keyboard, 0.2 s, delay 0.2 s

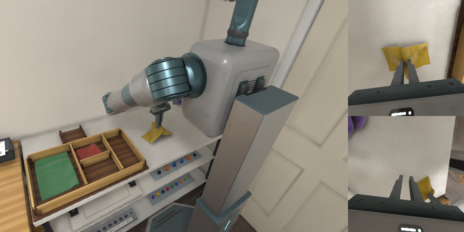R 98 734 1269, -1 93 -37, 21 -36 -91, 22. L -10 786 1028, -1 100 -1, -73 -1 -68, 12. Base. Camera 855, 7 56 83, 99 -12 0

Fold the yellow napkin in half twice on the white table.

L> d6 r15 w5 x5
